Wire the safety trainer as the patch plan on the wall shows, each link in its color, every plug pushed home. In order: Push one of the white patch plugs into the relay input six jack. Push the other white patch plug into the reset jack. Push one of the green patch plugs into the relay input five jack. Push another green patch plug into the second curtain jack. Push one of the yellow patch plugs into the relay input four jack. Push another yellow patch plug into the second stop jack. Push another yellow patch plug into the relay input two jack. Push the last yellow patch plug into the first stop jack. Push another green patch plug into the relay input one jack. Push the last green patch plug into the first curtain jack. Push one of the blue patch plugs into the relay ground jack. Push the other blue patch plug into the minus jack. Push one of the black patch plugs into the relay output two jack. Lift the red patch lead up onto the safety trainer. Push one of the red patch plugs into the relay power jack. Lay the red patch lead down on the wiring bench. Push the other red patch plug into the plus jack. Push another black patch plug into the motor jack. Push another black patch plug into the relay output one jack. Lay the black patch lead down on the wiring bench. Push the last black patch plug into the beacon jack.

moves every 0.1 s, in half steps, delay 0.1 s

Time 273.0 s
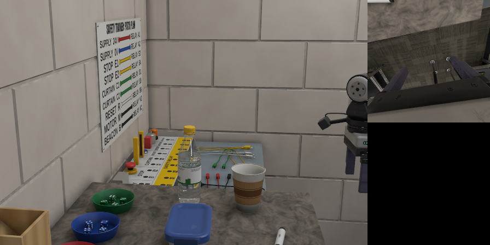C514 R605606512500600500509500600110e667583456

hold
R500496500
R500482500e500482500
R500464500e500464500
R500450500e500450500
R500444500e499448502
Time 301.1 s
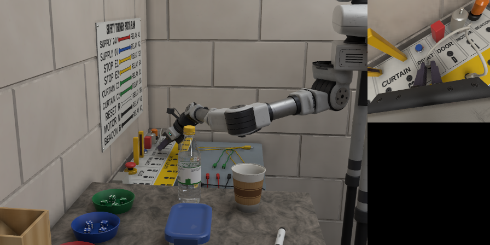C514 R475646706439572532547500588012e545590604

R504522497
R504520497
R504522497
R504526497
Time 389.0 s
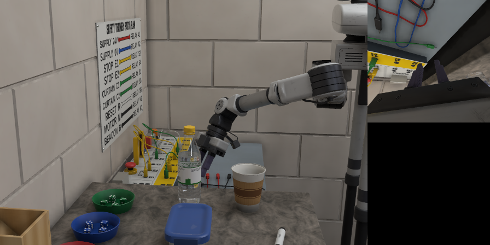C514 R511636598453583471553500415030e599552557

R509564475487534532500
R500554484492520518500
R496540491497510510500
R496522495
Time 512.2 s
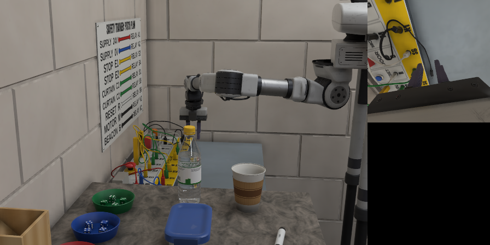C514 R510639711500600501599500486030e537564626

R499526497
hold
hold
hold
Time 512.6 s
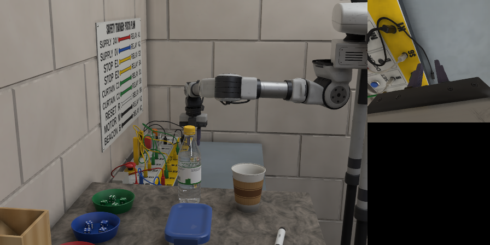C514 R509643711500600500599500484030e537568626

hold
hold
R500502500
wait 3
R500500500500500500482
hold
hold
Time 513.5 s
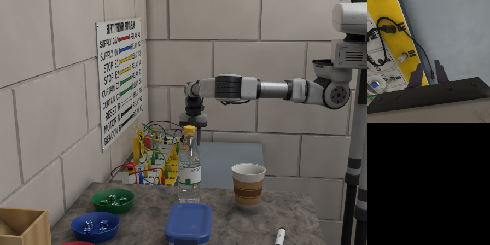C514 R509644711500600500599500484030e537568626

hold
hold
hold
R500504500499500502500
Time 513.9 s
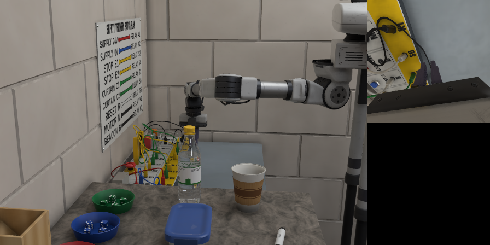C514 R509644711500600500599500484012e537568626

R500518500500500509500
R500532500501500514500
R498542499502500517500
R496542498503500515500e500508496
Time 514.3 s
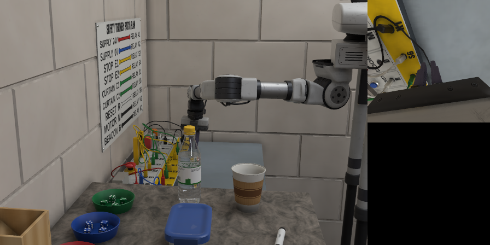C514 R509648711494600500598506484012e537568626

R496542498501500510500
R496536498501500507500
R497532501
R497526501
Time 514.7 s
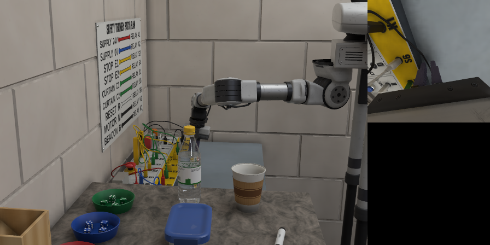C514 R509656710487599501598513484012e537571625

R497518501
hold
R500502500
hold
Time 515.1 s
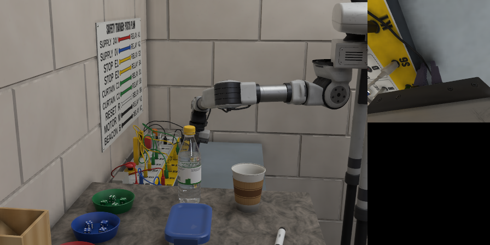C514 R508659710486599501598514484012e537573626

hold
R500500500500500500488
hold
hold
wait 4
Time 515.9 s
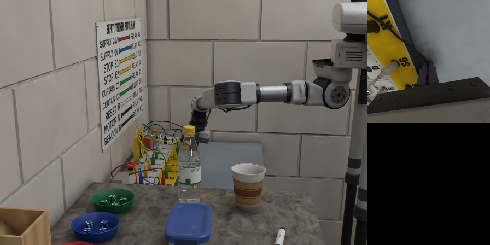C514 R508659710486599501598514484003e537573626

hold
R510500499500502500500
R523498495501502498500
R540498490500504496500e501490485
R552496488499504493500
R564498487498506492500
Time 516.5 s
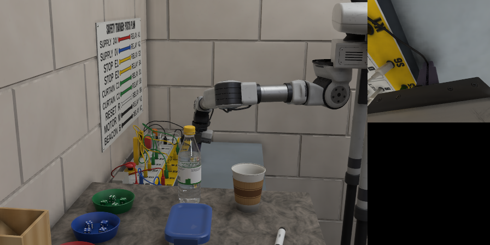C514 R513659709488599502598512482003e537573624

R572500485499508490500
R576500482499508490500e503496481
R576500482497506489500e504494484
R570502484496506491500e502496488
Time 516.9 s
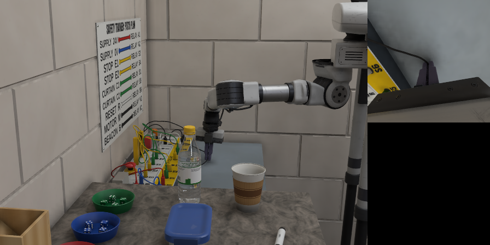C514 R526659706494600501597507478003e538572620

R563504485498506492500e502502488
R547502489499504493500e502498488
R533506493
R515502497499502497500
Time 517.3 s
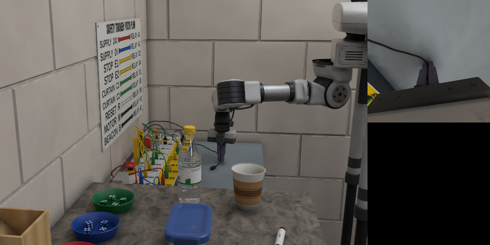C514 R539659703499600500597501474003e539571618

R505500498
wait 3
R500500500500500500533
hold
hold
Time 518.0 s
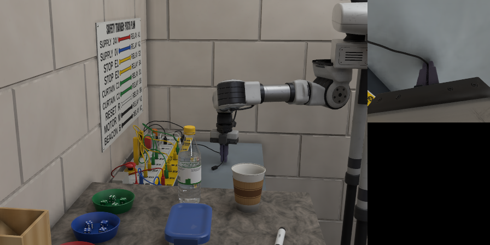C514 R541659703500600500596500473003e539572617

hold
hold
hold
hold
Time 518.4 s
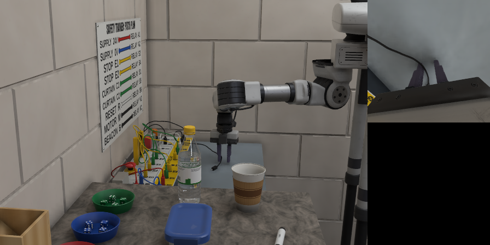C514 R541659703500600500596500473034e539572617

hold
R500494500
R500482500
R500464500
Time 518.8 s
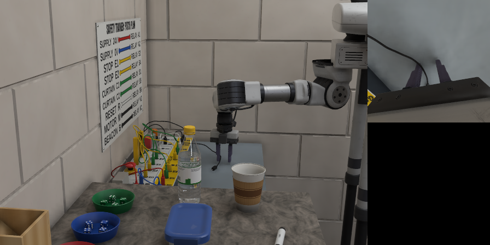C514 R541658703500600500596500473036e539571617

R500446500
R500434500
R500428500e507458492
R500438500e506460494
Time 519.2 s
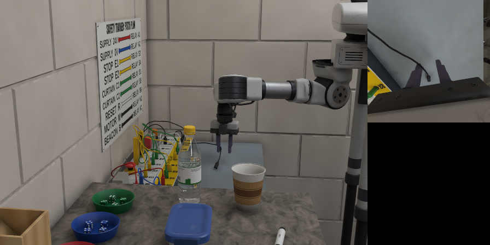C514 R541647703500600500596500473036e540567616

R500456500
R500476500
hold
R498498499
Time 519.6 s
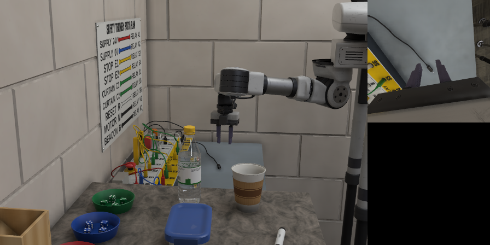C514 R541639703500600500596500473036e540561615

hold
hold
R498490499495498502489
R496478498486494504500
R493470496476488507500
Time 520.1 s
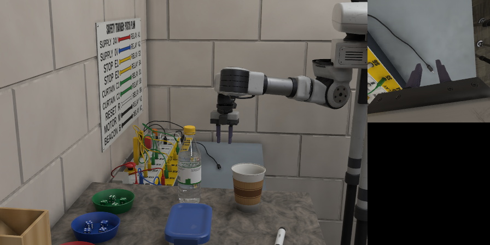C514 R541639703500600499596500474036e540560615

R491470495464482508500
R486480492450478507500e492460603
R482492490442474507500
R481506489435472506500
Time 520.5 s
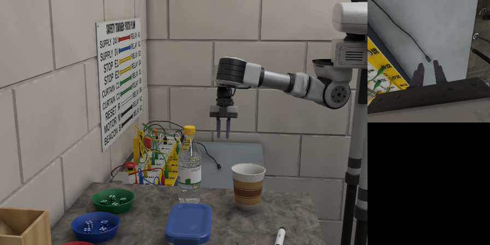C514 R539633701497597475599499485025e539553629

R482520488435470503500e499520627
R483544489438472500500e507528629
R482562488444476499500e510550615
R487568486458482497500e506566581
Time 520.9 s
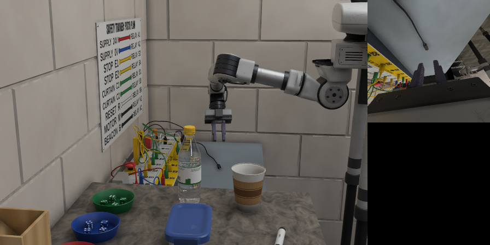C514 R535637699504577436600499506025e539555654

R493564487476490498500e503562545
R498548487491496500500
R500532491
R501516494
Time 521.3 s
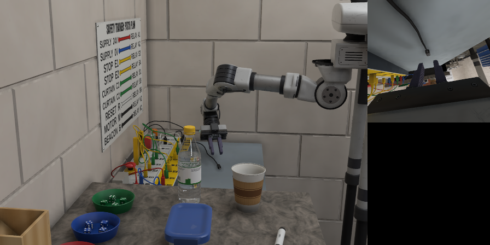C514 R534650697512562422599500515025e540567666

hold
R500502500
hold
hold
R503508486
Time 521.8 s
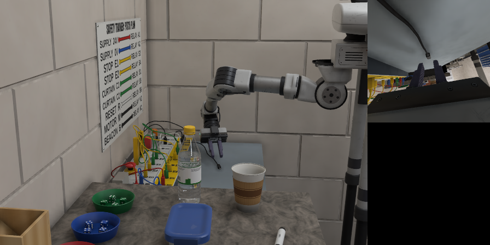C514 R534652696511562422599500515025e540568666

R506516473500502500500
R506524464
R506526469
R505524475
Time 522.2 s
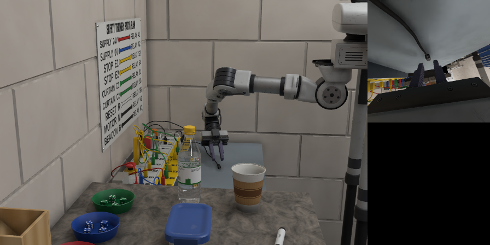C514 R534654692511562422599500514025e539569662

R504520484
R501514489e498500499
R501508494
hold
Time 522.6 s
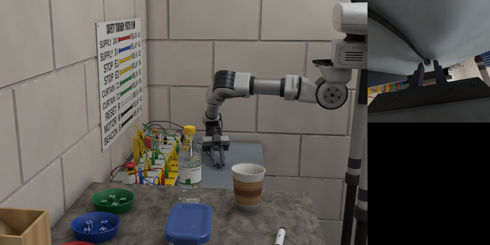C514 R535659688511562422599500514025e538570660

hold
R500500500
hold
hold
R500500500500502500475
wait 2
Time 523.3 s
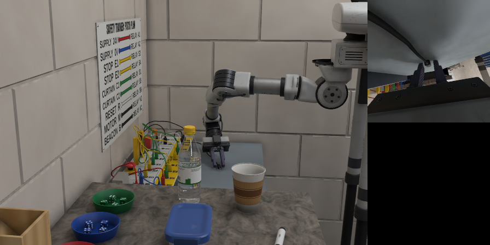C514 R535659687510562422599500513025e538570660

hold
hold
hold
hold
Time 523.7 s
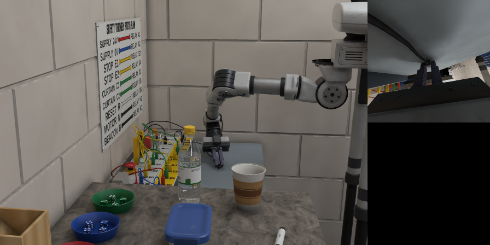C514 R535659687510562422599500513012e538570660

hold
R500492500
R500476500
R496454503503498499500
R490436510508498502500
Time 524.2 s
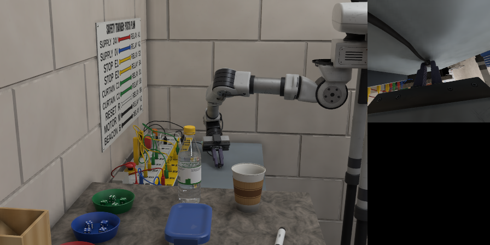C514 R535657687510562422599500513012e538569660

R477420526519496503500e502440476
R461408547531494506500e506428472
R445406568545492506500
R433414580552492508500
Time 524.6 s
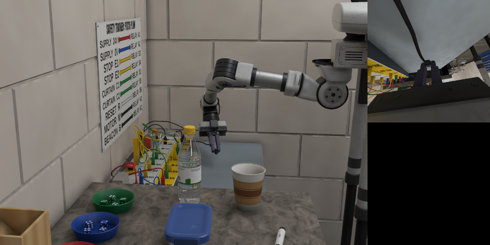C514 R531642693510571431599500515012e538557655

R424430588560490512500e504466463
R423446595565490515500e502478462
R421458598568488517500e500492463
R420466600568488517500e495508463
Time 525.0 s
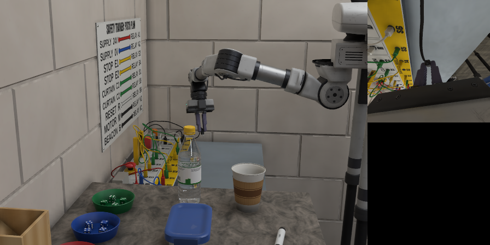C514 R517627710508593465598500522012e539550648

R419478602569488520500e493520467
R420486604568490521500e491532470
R418504608568490521500e489550478
R414520610567488523500e486566488
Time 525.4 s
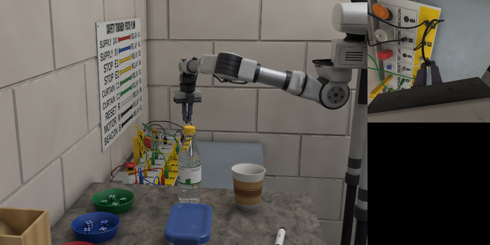C514 R501621730496599511596500530012e538553642

R420546604561488522500e488580498
R430568590553490520500e490588510
R450584566540494515500
R470586538522496510500
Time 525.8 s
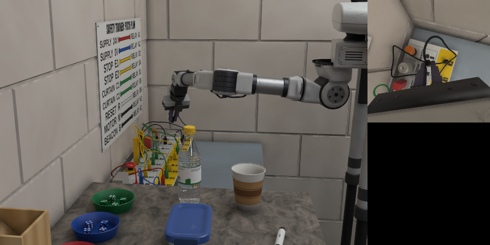C514 R485628751481585549593500537012e536567642

R488574518511498506500
R499556506e502528505
R504534502
hold
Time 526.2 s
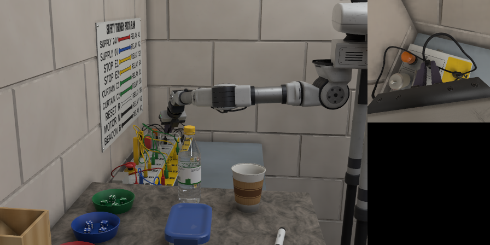C514 R481642756476578557592500538012e536579644

hold
hold
hold
hold
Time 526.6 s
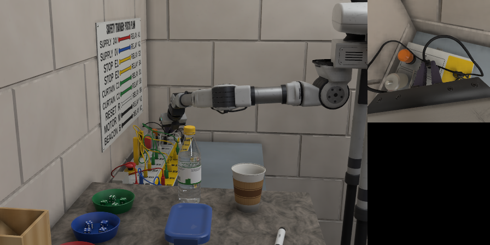C514 R481644756476578557592500538012e536579644

hold
hold
hold
hold
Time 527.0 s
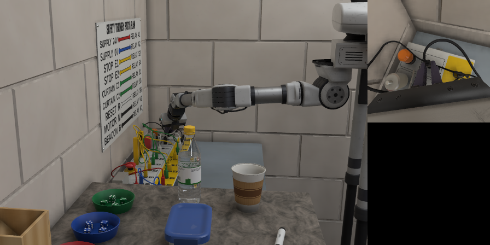C514 R481644756476579557592500538012e536579644

hold
R500502500
hold
R500504500
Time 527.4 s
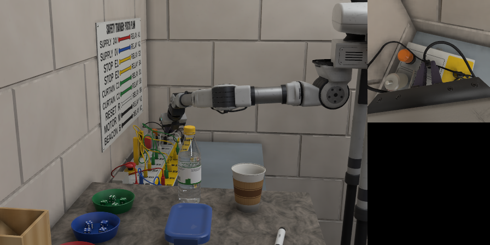C514 R481644756476579557592500538012e536579644

R500506500
R500510500
R502512501
R502514501
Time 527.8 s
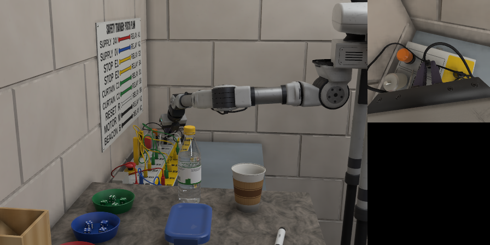C514 R481645756476579557592500538012e536580644

R502514501
R502516501
R502518501
R502518501
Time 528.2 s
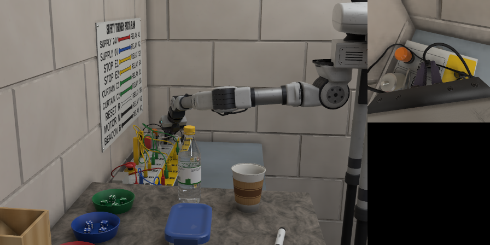C514 R481647756476578557592500538012e536581644

R502522501
R502526501
R502528501
R502532501
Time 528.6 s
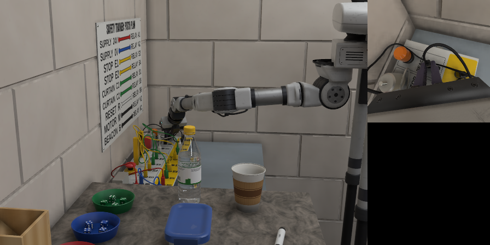C514 R481648756476578558592500538012e536582644

R502536501
R499504502500500500500
R501502503496500498500
hold
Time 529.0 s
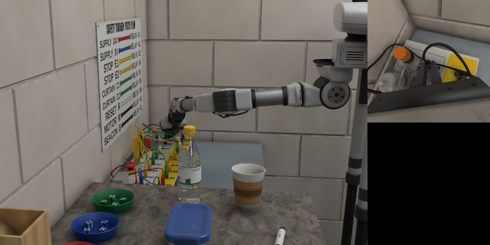C514 R481648756475577559592500538012e536583644

hold
hold
hold
R502496501
R502490501
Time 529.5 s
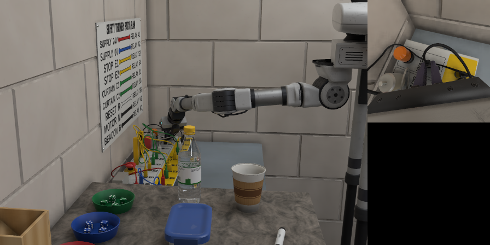C514 R481648756476578557592500538012e536582644

R501480503
R502468501
R504452497
R505444491500500500500e499464486
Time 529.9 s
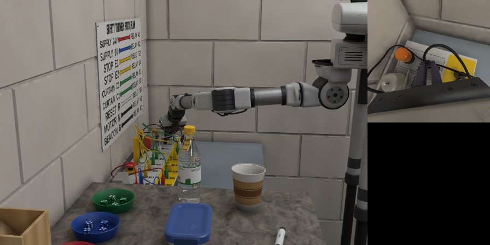C514 R481645756476579557592500538012e536581644

R503434486e497454480
R503422481e498452474
R503416481e500458475
R501420487e501458485
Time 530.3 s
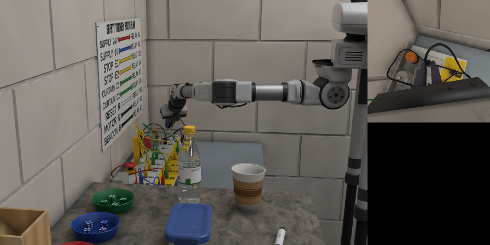C514 R482632754476579557592500538012e536573640

R498432499e502468496
R497446510e502474508
R497460519
R496474520
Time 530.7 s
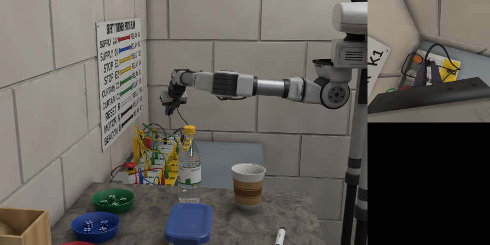C514 R482618753476579557592500538012e536566639

R497486514
hold
hold
hold
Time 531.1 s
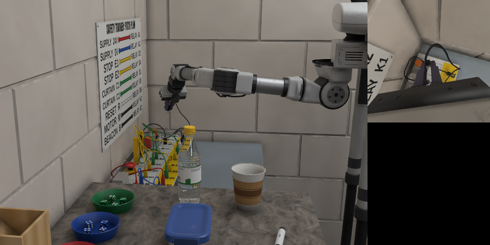C514 R481614756476579557592500538012e536565642

hold
hold
R500502500
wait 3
R502516488
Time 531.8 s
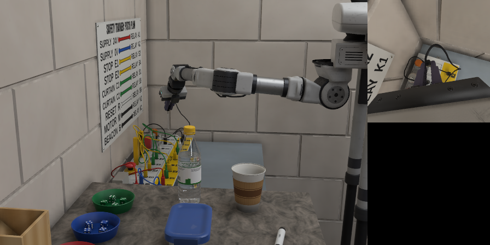C514 R481614756476579557592500538012e536565642

R505536478
R509562475e498524471
R512576482e498530478
R513584489e499532490
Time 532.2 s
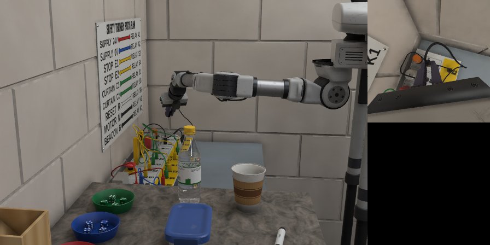C514 R483623752476579557592500538012e536567638

R512582495e498536495
R508574498e500536500
R507560499e501530503
R504546505e501524507
